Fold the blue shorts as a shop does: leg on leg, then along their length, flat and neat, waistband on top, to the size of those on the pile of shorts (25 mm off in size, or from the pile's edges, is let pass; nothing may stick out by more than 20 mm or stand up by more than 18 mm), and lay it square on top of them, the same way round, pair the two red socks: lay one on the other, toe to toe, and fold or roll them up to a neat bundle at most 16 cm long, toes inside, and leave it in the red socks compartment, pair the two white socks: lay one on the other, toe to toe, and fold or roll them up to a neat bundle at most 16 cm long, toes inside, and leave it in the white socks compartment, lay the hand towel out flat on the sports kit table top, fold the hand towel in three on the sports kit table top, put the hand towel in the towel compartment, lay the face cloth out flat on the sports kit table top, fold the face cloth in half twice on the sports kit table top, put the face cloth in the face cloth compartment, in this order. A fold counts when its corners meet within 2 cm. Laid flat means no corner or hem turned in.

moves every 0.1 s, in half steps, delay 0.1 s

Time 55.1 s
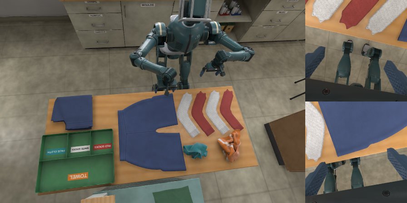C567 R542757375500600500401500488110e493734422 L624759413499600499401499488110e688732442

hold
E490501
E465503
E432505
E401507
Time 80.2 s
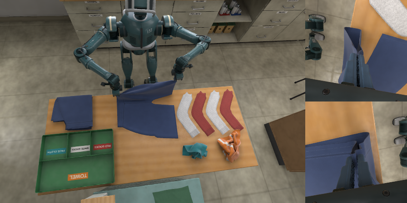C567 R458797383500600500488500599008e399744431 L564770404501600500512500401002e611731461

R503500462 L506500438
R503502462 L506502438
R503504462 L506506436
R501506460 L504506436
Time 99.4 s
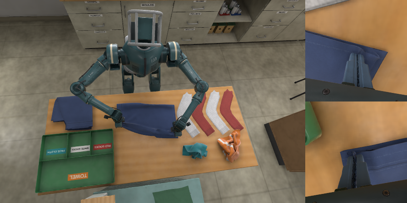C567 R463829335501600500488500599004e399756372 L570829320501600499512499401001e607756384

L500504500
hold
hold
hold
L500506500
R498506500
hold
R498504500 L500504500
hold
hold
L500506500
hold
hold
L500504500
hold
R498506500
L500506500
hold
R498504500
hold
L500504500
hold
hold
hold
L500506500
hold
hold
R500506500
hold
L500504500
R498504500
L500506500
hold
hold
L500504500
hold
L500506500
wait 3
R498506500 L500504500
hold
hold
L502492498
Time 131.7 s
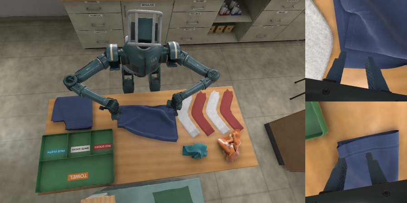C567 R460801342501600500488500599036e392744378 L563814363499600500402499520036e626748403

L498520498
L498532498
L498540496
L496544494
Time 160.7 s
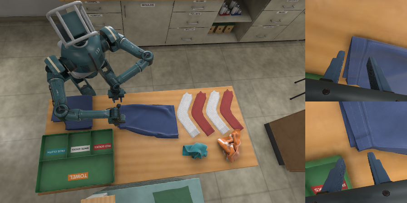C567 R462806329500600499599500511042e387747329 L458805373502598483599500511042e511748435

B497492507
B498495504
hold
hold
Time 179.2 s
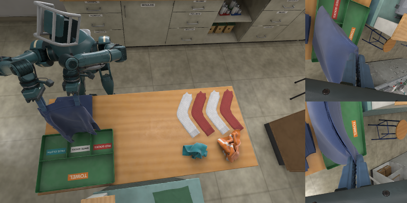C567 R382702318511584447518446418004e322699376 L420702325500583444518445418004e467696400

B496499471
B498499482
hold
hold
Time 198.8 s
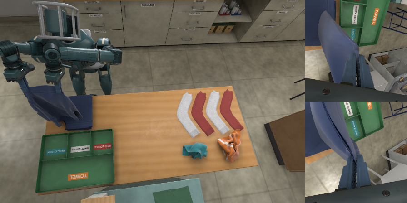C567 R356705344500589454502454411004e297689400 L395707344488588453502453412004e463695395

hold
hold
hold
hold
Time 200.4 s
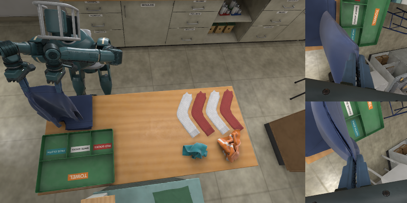C567 R356706345500589454502454411004e296690401 L395708345489588453502453412004e463695395

R502532526 L502526526504500500500
R500534528502498500500 L500528528504498498500
R498532532504498500500e482502512 L500528532
R498528534 L500526534504498500500
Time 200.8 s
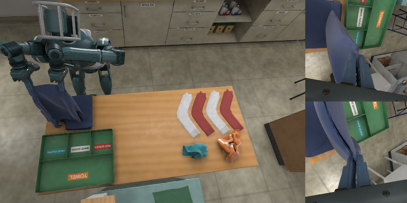C567 R356712349501589455503455411004e292691401 L395713350489589455502455411004e466696396

R500526534506500500500 L500524534506498502500
R502526534506500500500 L498524534506500500500
R502526534506498500500 L498524536506500500500
R502524538506498500500 L500524540506498500500
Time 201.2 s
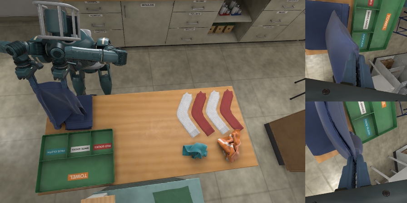C567 R356719357501591458503458409004e289692403 L395719358490590458503458409004e469697396

R500522538508500500500 L502522540506498500500
R500522536506500500500 L504522538508500500500e512498510
R500522534506498500500 L504524536508500500500
R500526534508498502500 L502528536508498500500
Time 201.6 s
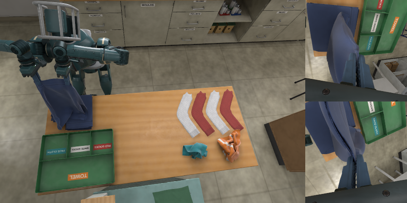C567 R356724365502593462504462407004e286693405 L396724366490592462504463407004e472698398

R502530530510498502500 L502530534508498500500
R504534528510496500500 L504532532510496502500
R506532528510496500500 L504532532510496502500
R506528526508498500500 L502530530508498500500
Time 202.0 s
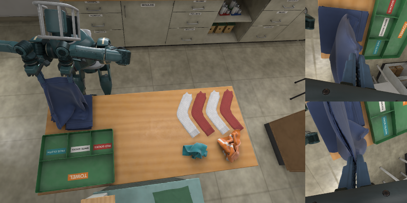C567 R357730371502595468506468406004e285694404 L396730372490594467506467406004e474699398

R504526522506498500500 L502528526506498500500
R502522516506498500500 L502522518506498500500
R502516510506498500500 L502516512506498500500
R502508504 L502508506
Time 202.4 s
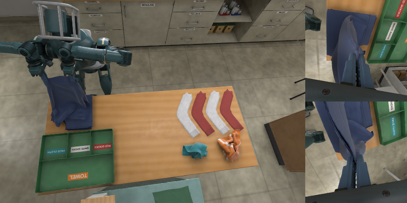C567 R358736376502596473508473404004e284695404 L397736378491595472508472404004e476700398

R502502502
L500500502
hold
hold
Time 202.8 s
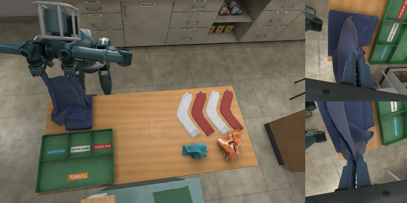C567 R358737376502596474508474404004e284695403 L397737379491596473508473404004e476700398

hold
hold
hold
hold
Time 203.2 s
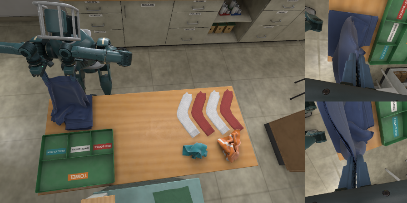C567 R358737376502596474508474404004e284695403 L397737379491596473508473404004e476700398

hold
R500500500
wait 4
R500492496 L498492494
R500486490498500500500 L498486488498500500500
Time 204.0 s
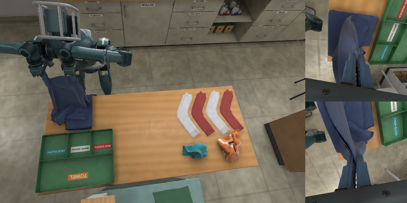C567 R358737376502596474508474404004e284695403 L397737378491596473508473404004e476700398

R498480482 L500480484496498500500
R498476478496498500500 L500476482496498500500
R498476476496498500500 L500476480496500500500
R500478474494498500500 L500478478496500500500
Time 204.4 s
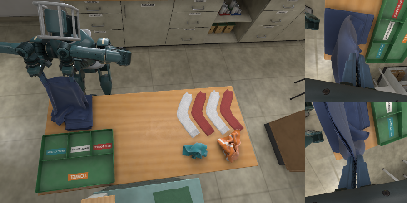C567 R358732372503596472509472405004e285695403 L397732375491595470509471405004e475699398

R502478474 L500478476494498500500
R502478474496498500500 L500478476
R502478474496498500500 L502478476496498500500
R500478474494498500500 L502480476494498498500
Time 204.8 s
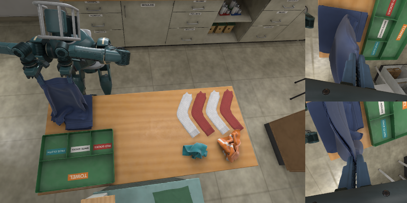C567 R358728366503595469510469406004e286694402 L397728370491594468510468406004e473699397

R500478474 L502480476
R500480474496498500500 L500482474494498500500
R502482474496498500500 L500484474e494492504
R502484474494500500500 L500484474496498500500
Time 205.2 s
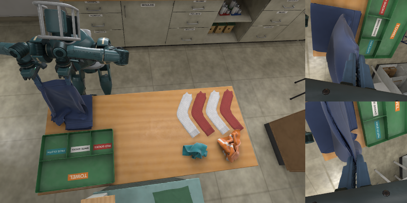C567 R358724361503594466511466407004e288694401 L397724365492593464511465407004e472698397

R502484474494500500500 L500484476494498500500
R502484474 L502488474494500500500
R502486474496498498500 L502486474496500500500
R500486472494498498500 L502484472496500498500
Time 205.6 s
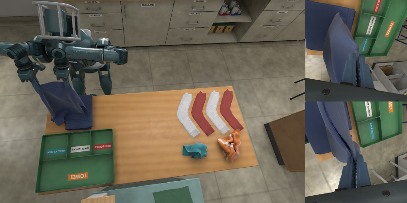C567 R358720355504593463512463408004e290694400 L397721359492592461511462408004e470697397

R498484470 L500484472494500498500
R500484470494500500500 L500488472494498500500
R502486468494500500500 L504488472496498500500
R504488468494500500500e512494498 L506486472496500500500
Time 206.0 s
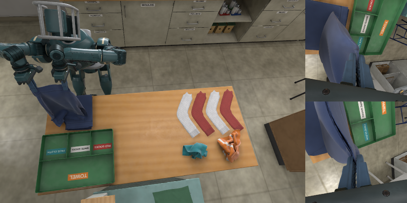C567 R358717349504591460512460409004e292694398 L397718353493590458512459410004e468696397

R502488468 L504488470494500500500
R502486468494498498500 L500488470494498500500
R502490470 L500490472
R502492474496500500500 L500492474496500498500
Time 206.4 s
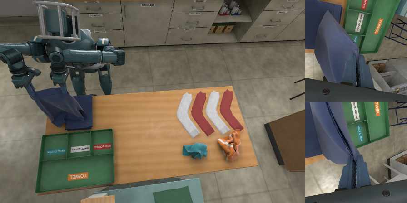C567 R359715343505590458512457410004e294693397 L398716348493589455512456411004e467696396

R502492480496500500500 L502494480
R502492484 L502494486496500500500
L500496492
R500498496498500500500
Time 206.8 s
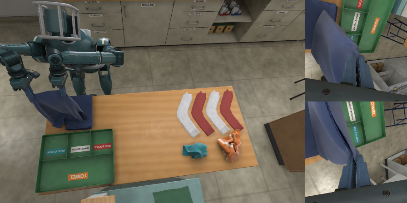C567 R359714338505589456513455411004e296693396 L398714343494588453512454412004e465697395

hold
hold
hold
hold
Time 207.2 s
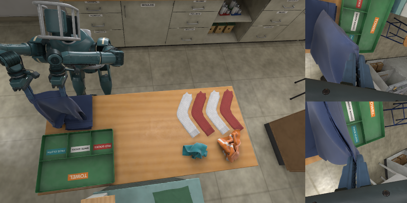C567 R359714337505589455513455412004e296693396 L398714343494588453512454412004e465697395

hold
hold
hold
hold
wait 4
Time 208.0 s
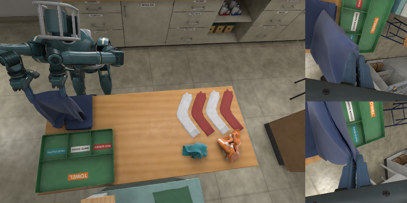C567 R359714337505589455513455412004e296693396 L398714343494588453512454412004e465697395

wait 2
R502496502 L502496500
R502490502 L502492500500498500500
R502486504500498500500 L500488502
R502484504 L500486504500498500500
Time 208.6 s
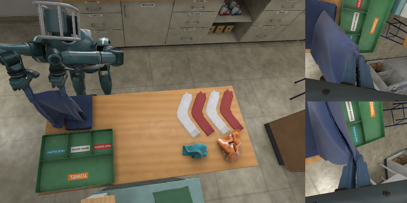C567 R359712338505589455513455412004e296693396 L398713343494588453513454412004e465696395

R502482504 L502486504
R502482504 L502488504500498500500
R502486504500498498500 L502490502
R500490502 L502492502
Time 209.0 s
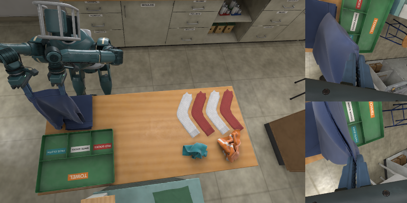C567 R360709339506589455513455412004e298692396 L398710343495588453514454412004e464695395

R500494500
hold
hold
hold
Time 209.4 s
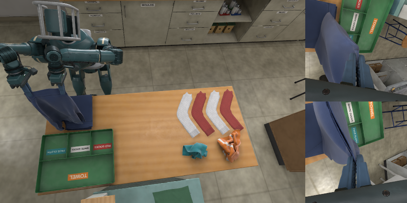C567 R360708339507589456514455412004e298692396 L399710344495588453514454412004e464695396

hold
hold
hold
hold
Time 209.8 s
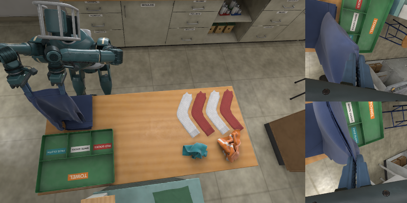C567 R360708339507589456514455412004e298692396 L399710344495588453514454412004e464695396

hold
hold
hold
hold
hold
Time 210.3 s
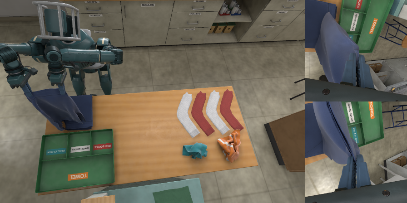C567 R360708339507589456514455412004e298692396 L399710344495588453514454412004e464695396

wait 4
R500498498 L500498498
R502494496 L502498498500498500500
R502494494 L504498496
R504492494498498502500 L504496496
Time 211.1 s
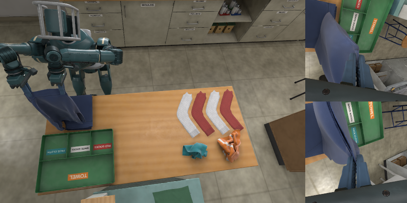C567 R360708338507589456514455412004e298692396 L399710343495588453514454412004e464695396

R504492492 L502494494500498498500
R504490494 L502494494
R502494494500498500500 L502496496498498500500
R502496496 L502498498
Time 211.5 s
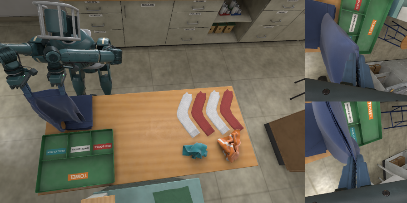C567 R361706337506589455515455412004e300691396 L399709342497588453515454412004e463695395

L502498498
hold
hold
hold
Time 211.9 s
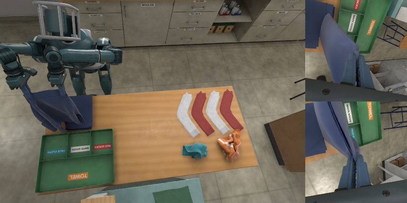C567 R361706336507589456516455412004e301691395 L400708342496588453516454413004e463695396

hold
hold
hold
hold
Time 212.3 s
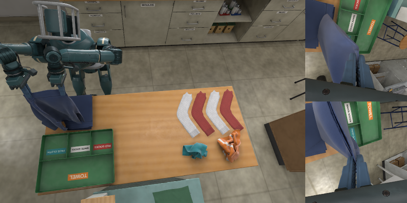C567 R361706336507589455516455412004e301691395 L400708342496588453515454413004e463695396

hold
hold
hold
hold
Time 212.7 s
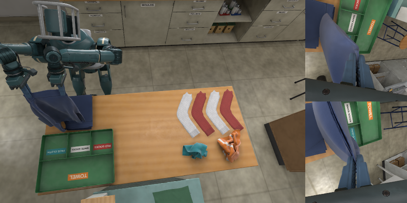C567 R361706336507589455516455412004e301691395 L400708342496588453515454413004e463695396

hold
hold
hold
hold
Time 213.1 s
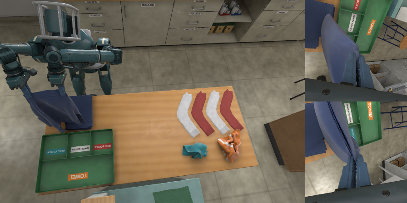C567 R361706336507589455516455412004e301691395 L400708342496588453515454413004e463695396

hold
hold
hold
hold
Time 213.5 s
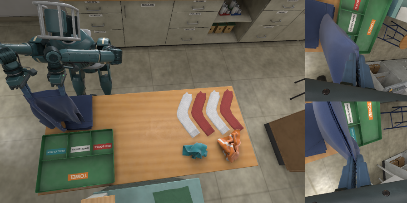C567 R361706336507589455516455412004e301691395 L400708342496588453515454413004e463695396

hold
hold
hold
hold
